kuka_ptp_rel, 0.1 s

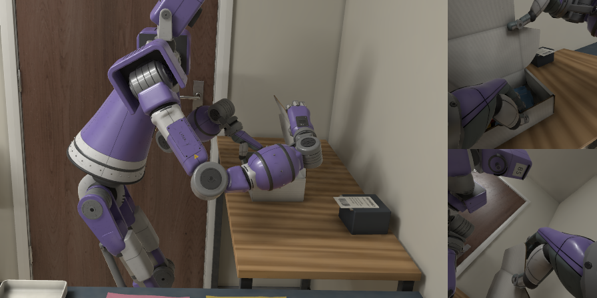R joints 52 26 -21 88 135 -72 -80, 464 -26 258, -1 93 -37, -11 36 93, 42, tips 15 18 124, 21 76 125, 4 75 125, -12 76 121. L joints 21 15 -36 138 2 -89 49, 354 6 68, 0 -34 -94, -100 0 0, 0, tips 15 -39 124, 20 -52 125, 3 -51 125, -12 -50 122. Torso joints 475. Base. Camera 222 -1705 748, 2 94 -33, 100 0 6

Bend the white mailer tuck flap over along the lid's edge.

R: PTP_REL {A1 0.55, A2 -0.62, A3 0.08, A4 -0.80, A5 -0.04, A6 -1.73, A7 -1.89}
R: GRIP(41.4)
